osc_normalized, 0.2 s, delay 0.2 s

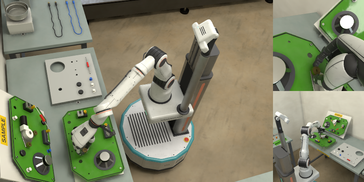R 643 374 52, 0 0 -100, 93 37 0, 5, tips 11 47 176, 30 85 178, 10 63 98, -14 59 88, -31 57 79. Base. Camera 689 1105 1601, -23 -55 -80, -96 26 9

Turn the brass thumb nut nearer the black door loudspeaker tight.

[0.000, 0.000, 0.000, 0.000, 0.000, 0.000, 1.00, 0.000, 0.000, 0.000, -0.013, 0.003, -0.001, 0.000, 0.000, 0.000, 0.000, 0.000, 0.000, 0.000, 0.000, 0.000, 0.000, 0.000, 0.000]
